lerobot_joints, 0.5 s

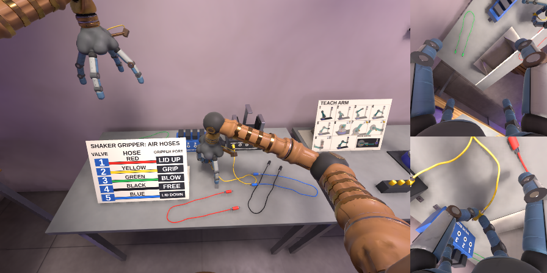R joints 33 63 -86 107 57 -96 -35, 659 -43 95, 15 4 -99, -25 97 0, 6, tips 0 -13 178, 116 0 177, 0 13 178, -116 0 177. L joints 46 106 -78 76 -77 105 -57, 765 336 476, 0 0 -100, 0 -100 0, 195, tips 0 110 179, 110 0 179, 0 -110 179, -110 0 179. Torso joints 335. Base. Camera 120 -2 783, 72 -3 -70, -4 -100 0
{"right_j1.pos": 33.2, "right_j2.pos": 62.8, "right_j3.pos": -85.6, "right_j4.pos": 107.2, "right_j5.pos": 56.9, "right_j6.pos": -96.4, "right_j7.pos": -35.4, "right_grip.pos": 3, "right_thumb_x.pos": 0.0, "right_thumb_y.pos": -13.2, "right_thumb_z.pos": 177.9, "right_index_x.pos": 116.3, "right_index_y.pos": 0.0, "right_index_z.pos": 176.7, "right_middle_x.pos": 0.2, "right_middle_y.pos": 12.8, "right_middle_z.pos": 177.8, "right_ring_x.pos": -115.9, "right_ring_y.pos": 0.2, "right_ring_z.pos": 176.9, "left_j1.pos": 46.0, "left_j2.pos": 106.3, "left_j3.pos": -78.0, "left_j4.pos": 76.1, "left_j5.pos": -76.7, "left_j6.pos": 105.0, "left_j7.pos": -56.5, "left_grip.pos": 100, "left_thumb_x.pos": 0.0, "left_thumb_y.pos": 109.8, "left_thumb_z.pos": 178.8, "left_index_x.pos": 109.8, "left_index_y.pos": 0.0, "left_index_z.pos": 178.8, "left_middle_x.pos": 0.0, "left_middle_y.pos": -109.9, "left_middle_z.pos": 178.8, "left_ring_x.pos": -109.8, "left_ring_y.pos": 0.0, "left_ring_z.pos": 178.8, "t1.pos": 335.0, "forward.pos": 0.0, "left.pos": 0.0, "turn_left.pos": 0.0}

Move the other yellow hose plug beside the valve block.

{"right_j1.pos": 28.6, "right_j2.pos": 65.7, "right_j3.pos": -81.4, "right_j4.pos": 101.4, "right_j5.pos": 58.2, "right_j6.pos": -97.3, "right_j7.pos": -31.2, "right_grip.pos": 0, "right_thumb_x.pos": 0.0, "right_thumb_y.pos": -0.9, "right_thumb_z.pos": 170.6, "right_index_x.pos": 116.2, "right_index_y.pos": 0.0, "right_index_z.pos": 176.8, "right_middle_x.pos": 0.2, "right_middle_y.pos": -6.0, "right_middle_z.pos": 166.0, "right_ring_x.pos": -116.7, "right_ring_y.pos": 0.2, "right_ring_z.pos": 176.5, "left_j1.pos": 46.1, "left_j2.pos": 106.3, "left_j3.pos": -78.0, "left_j4.pos": 76.1, "left_j5.pos": -76.7, "left_j6.pos": 105.0, "left_j7.pos": -56.5, "left_grip.pos": 100, "left_thumb_x.pos": 0.0, "left_thumb_y.pos": 109.8, "left_thumb_z.pos": 178.8, "left_index_x.pos": 109.9, "left_index_y.pos": 0.0, "left_index_z.pos": 178.8, "left_middle_x.pos": 0.0, "left_middle_y.pos": -109.9, "left_middle_z.pos": 178.8, "left_ring_x.pos": -109.9, "left_ring_y.pos": 0.0, "left_ring_z.pos": 178.8, "t1.pos": 334.9, "forward.pos": -0.1, "left.pos": 0.0, "turn_left.pos": 0.0}
